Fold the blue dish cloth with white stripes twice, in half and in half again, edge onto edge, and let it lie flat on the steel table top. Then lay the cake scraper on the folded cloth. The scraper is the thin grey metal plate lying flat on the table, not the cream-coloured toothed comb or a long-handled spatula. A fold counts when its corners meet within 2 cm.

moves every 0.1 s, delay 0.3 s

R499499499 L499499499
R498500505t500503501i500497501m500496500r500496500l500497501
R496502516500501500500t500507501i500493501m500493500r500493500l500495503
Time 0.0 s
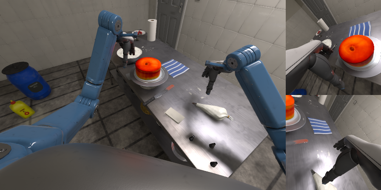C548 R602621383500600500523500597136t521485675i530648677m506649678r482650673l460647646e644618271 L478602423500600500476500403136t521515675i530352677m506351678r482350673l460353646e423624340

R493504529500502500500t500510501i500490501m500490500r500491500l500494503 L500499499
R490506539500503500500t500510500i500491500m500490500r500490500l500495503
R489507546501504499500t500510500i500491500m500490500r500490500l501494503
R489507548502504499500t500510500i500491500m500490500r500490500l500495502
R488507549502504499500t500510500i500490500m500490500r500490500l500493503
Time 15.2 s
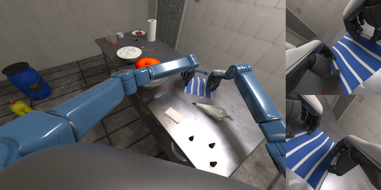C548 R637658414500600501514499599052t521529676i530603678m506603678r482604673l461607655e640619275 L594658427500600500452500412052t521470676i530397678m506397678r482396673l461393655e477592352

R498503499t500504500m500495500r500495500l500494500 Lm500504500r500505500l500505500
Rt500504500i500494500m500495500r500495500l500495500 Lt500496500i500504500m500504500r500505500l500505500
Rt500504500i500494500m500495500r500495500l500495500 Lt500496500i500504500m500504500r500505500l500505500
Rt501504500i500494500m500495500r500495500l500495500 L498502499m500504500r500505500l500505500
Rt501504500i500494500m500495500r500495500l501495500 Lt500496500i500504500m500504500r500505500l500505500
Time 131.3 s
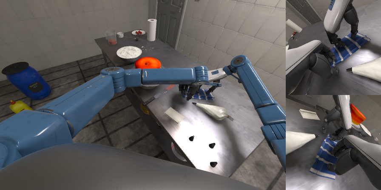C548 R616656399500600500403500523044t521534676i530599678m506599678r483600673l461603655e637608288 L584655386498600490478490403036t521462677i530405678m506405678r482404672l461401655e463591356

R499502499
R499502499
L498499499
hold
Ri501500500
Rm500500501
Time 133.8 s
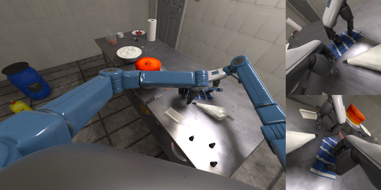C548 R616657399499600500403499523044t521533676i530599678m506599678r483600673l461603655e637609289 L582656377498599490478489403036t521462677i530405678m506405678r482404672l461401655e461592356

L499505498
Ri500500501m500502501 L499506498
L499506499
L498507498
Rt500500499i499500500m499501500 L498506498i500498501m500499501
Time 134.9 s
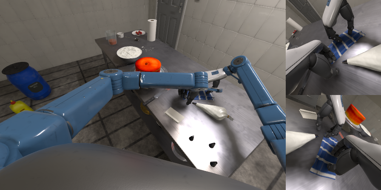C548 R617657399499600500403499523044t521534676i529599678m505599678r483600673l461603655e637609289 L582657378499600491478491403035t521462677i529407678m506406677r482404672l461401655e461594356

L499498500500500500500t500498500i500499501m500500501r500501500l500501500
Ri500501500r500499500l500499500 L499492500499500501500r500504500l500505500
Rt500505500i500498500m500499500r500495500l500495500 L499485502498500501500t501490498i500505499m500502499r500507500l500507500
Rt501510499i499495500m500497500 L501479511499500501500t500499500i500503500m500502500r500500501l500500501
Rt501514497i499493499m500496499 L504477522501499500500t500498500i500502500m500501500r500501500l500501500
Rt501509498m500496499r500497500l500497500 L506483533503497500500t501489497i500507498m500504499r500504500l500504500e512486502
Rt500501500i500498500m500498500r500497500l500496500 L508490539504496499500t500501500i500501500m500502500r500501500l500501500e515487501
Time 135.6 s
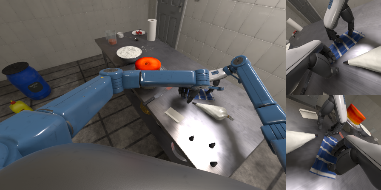C548 R616657399500600500403500523041t521537676i530598677m506599677r483597673l461600655e637608289 L582653379498599490479490403027t522456676i529409678m506407678r482409672l461407655e461592356

Rt499496502i500501501r500497500 L508493543504496499500t500499500i500502500m500501500
Rt499495502m500500501r500498500 L507494542505497499500t499506502i500497501r500498500
Rr500498500l500498500 L506495534505497499500
Rm500499501r500497500l500498500 L504496525504498499500
Rt500498501l500498500 L502497513503499499500
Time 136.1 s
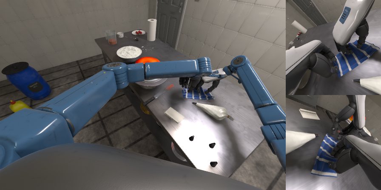C548 R616657399500600500403500523029t522544675i529593677m506594677r483592673l460595655e637609288 L586647398498600494484494402022t522454676i529412678m506410678r482409673l461407655e467585357

L500498505
Rl501499500
Rt500499500i501500500m500499500r500499500l501499500
R499500499l500499500 Lt500502500i500498500m500499500r500499500l500498500
R499494499l500499500 L499501498501501499500t500505500i500495500m500495500r500495500l500495500
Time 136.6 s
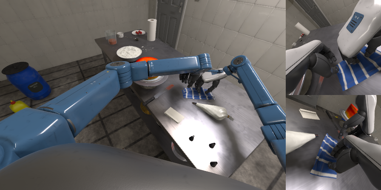C548 R616657399500600500403500523030t522542676i529593677m506593677r483589673l460592655e637609288 L588646408498600498486498401026t521457677i529410678m506410678r482409673l461406655e472583356

R499487499 L498504497501502499500t500505500
R501479499t500499500 L498505496501503499500
R504476500t500495500i500503500m500504500r500509500l500509500 L498505495501504499500
R510474501t500493500i500506500m500507500r500512500l500512500 L498506495501504499500e497502500
R516474502500499500500 L498507495500504499500
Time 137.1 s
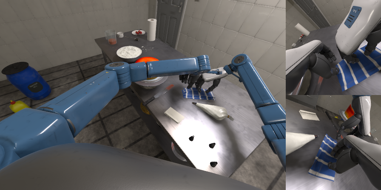C548 R616654399500600500403500524030t522541676i530593677m506592677r483588673l461591655e637608288 L588647407499600499484499401035t521462677i529405678m506405678r482404673l461402655e470584356

R520473503 L498507496500504499500
R521476503499499499500 L498507497
R517479503499499499500 L498507497
R512483502 L499505497500500500500
R506490500500499499500 L499503498
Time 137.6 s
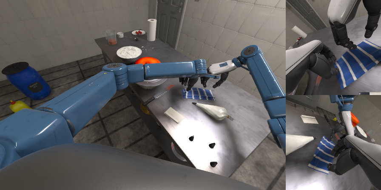C548 R624641400500600500403500522043t521534676i530599677m506599677r483600673l461602655e639601291 L587652405500600500477500403036t521462677i529405678m506405678r482404673l461402655e467586357

L499500499
hold
hold
L498502498
L498506497500499500500
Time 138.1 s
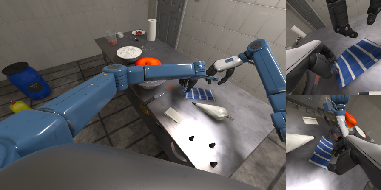C548 R629635401500600500402500521044t521534676i530599677m506599677r483600673l461603655e640595294 L587654405500600500477500403036t521462677i529405678m506405678r482404673l461401655e467588356

L498508496500498500500
L498506497500498500500
L498503498
hold
hold
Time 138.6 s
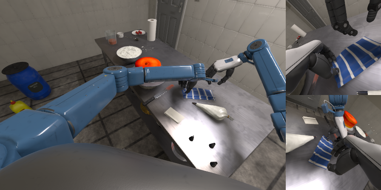C548 R629636401501600500402501521044t521534676i530599677m506599677r483600673l461603655e640595294 L587657404500600500479500402036t521462677i529405678m506405678r482404673l461401655e467589356

hold
L499500499
L499502499
L499503499
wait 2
Li501500500
L498503499
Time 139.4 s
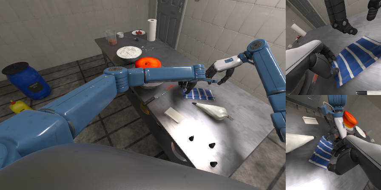C548 R629636401501600500402501521044t521534676i530599677m506599677r483600673l461603655e640595294 L587658404500600500479500402036t521462676i529405678m506405678r482404673l461401655e467590355

hold
Li500499500
hold
Lt501499500i500501500m500501500r500502500l500502500
Lt501496500i500504500m500505500r500505500l500505500
Lr500505500l500505500
Lt500496500i500504500m500505500r500505500l500506500
Lt500496500i500504500m500505500r500505500l500506500
Li500504500m500505500r500505500l500506500
Lt500497500i500504500m500505500r500505500l500506500
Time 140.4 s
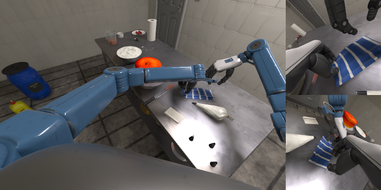C548 R629636402501600500402501521044t521534676i530599677m506599677r483600673l461603655e640595295 L587658404500600500479500402029t521459676i530409678m506409678r482409673l461406655e467590355

Lt500496500i500504500m500505500r500505500l500506500
Li500504500m500505500r500505500l500506500
Lt500496500i500504500m500505500r500505500l501506500
Lt500496500i500504500m500505500r500505500l501506500
Lt500496500i500504500m500505500r500506500l500506500
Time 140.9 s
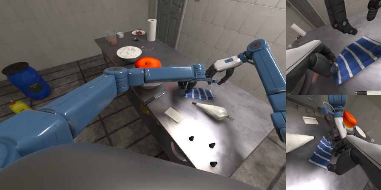C548 R629636402501600500402501521044t521534676i530599677m506599677r483600673l461603655e640595295 L587658404500600500479500402016t521454676i530416678m506417678r482417673l460417655e467590355

Lt500496500i500504500m500505500r500506500l500505500
Lt500496500i500504500m500505500r500506500
Lt500496500i500504500m500505500r500505500
Lt500495500i500504500m500505500
Lt500495500i500505500
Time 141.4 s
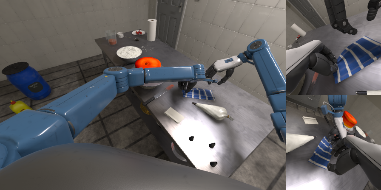C548 R629636402501600500402501521044t521534676i530599677m506599677r483600673l461603655e640595295 L587658404500600500479500402004t521449676i530422678m506425678r482426673l461426655e467590355

Lt500499500i500505500
Lt501493498i499504499m500503499
L498503499t502480494i499509496m500506497
Lt504469488i498515493m501508495
Lt504467487i498517493m501509495
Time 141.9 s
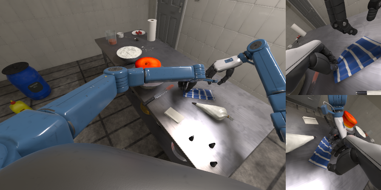C548 R629636402501600500402501521044t521534676i530599677m506599677r483600673l461603655e640595295 L587657404500600500479500402000t521447677i530427679m506429679r482430673l461427655e467590355

hold
hold
L498499499t504472489i500515494m501507496r500498500l500499500
Lt502488495i500503497m500496498r500490500l500492500
L498499500t501507499i500485501m500486500r500487500l498485500
Lt500514501i499486500m500486500r500483500l500487500
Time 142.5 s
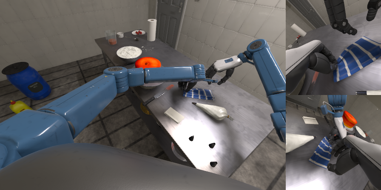C548 R629636402501600500402501521044t521534676i530599677m506599677r483600673l461603655e640595295 L587657404500600500479500402000t521444677i529426679m505430678r482430673l461427655e467590355

Lt500518502i500485500m501484501l501491500
L499497498t500509501i500491499m500492500r500493500l501493500
L499489499t500502500i500497499m500497500
L499479500i500501500
L500473506i500502500
